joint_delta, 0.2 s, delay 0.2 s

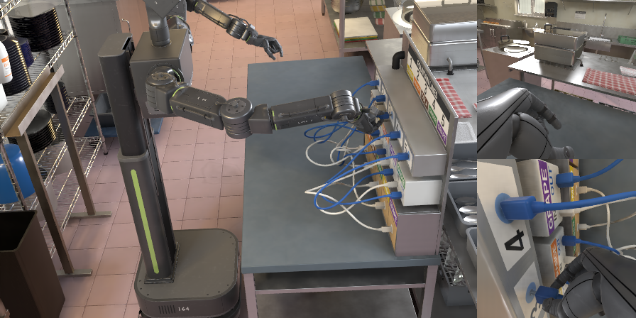R joints 85 42 -74 45 114 -60 131, 744 -302 312, 73 68 -5, -3 -3 -100, 3, tips 13 29 104, 13 52 105, 5 38 52, -8 36 47, -18 35 42. L joints 33 110 -53 133 30 -24 133, 446 364 243, 45 -54 -71, -76 -65 1, 15, tips 13 -20 104, 13 -59 105, 5 -36 63, -8 -34 55, -18 -33 50. Torso joints 731. Base. Camera 430 -1791 1178, -7 83 -55, 100 3 -9

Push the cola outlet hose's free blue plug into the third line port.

R503482503467502493485497t504527488i505474487m500500500r500500500l500500500 L499499502499501500499499t501500500i500500500m500500500r500500500l500500500 B500500500
